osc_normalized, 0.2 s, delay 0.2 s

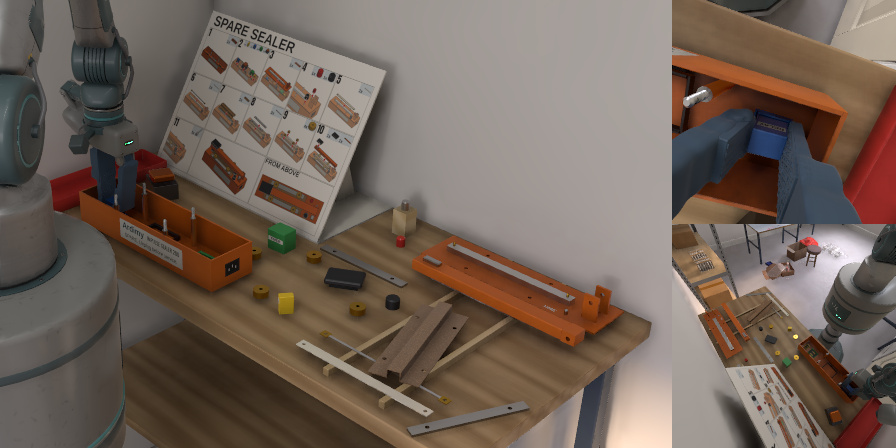R 382 358 38, 0 0 -100, -15 99 0, 24. Base. Camera -418 -1144 895, 58 67 -47, 77 -64 4

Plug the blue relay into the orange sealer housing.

[-0.001, -0.001, -0.020, 0.000, 0.000, 0.000, 0.99, 0.000, 0.000, 0.000]
